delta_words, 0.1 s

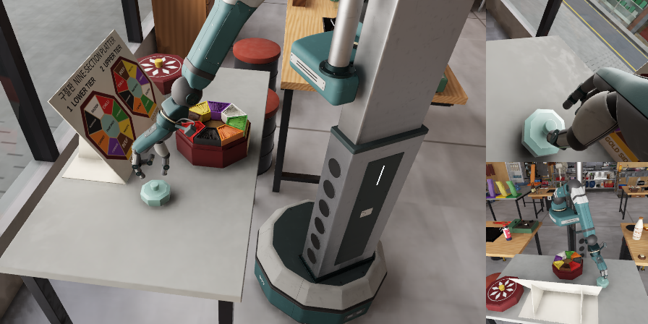R -215 702 736, 6 99 -16, -97 2 -24, 25, tips 15 19 125, 15 74 125, 6 43 75. Base. Camera 793, 2 67 75, 100 -3 0

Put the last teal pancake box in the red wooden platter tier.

R down 22 near 1 tipaway 0 open 1t500500500i500500500m500501500 B500500500
